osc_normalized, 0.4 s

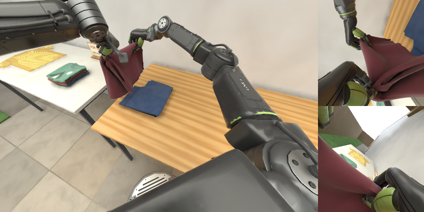R 740 -137 270, 35 34 -87, 63 60 49, 1, tips 23 42 123, 20 60 126, 4 55 125, -13 51 122, -28 53 109. L 605 13 313, 48 47 -74, -70 72 0, 0, tips 18 -46 122, 16 -60 126, 4 -53 125, -13 -50 122, -28 -52 109. Base. Head -22 50. Camera 96 -30 529, 59 -24 -77, -38 -93 0

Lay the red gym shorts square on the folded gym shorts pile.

[0.120, 0.078, -0.101, 0.046, -0.063, -0.008, 1.00, 0.000, 0.000, 0.000, 0.000, 0.000, 0.000, 0.000, 0.000, 0.000, 0.000, 0.000, 0.000, 0.000, 0.000, 0.000, 0.109, 0.084, -0.074, 0.008, -0.011, 0.000, 1.00, 0.000, 0.000, 0.000, 0.000, 0.000, 0.000, 0.000, 0.000, 0.000, 0.000, 0.000, 0.000, 0.000, 0.000, 0.000, 0.000, 0.000, 0.000, 0.000, 0.000]
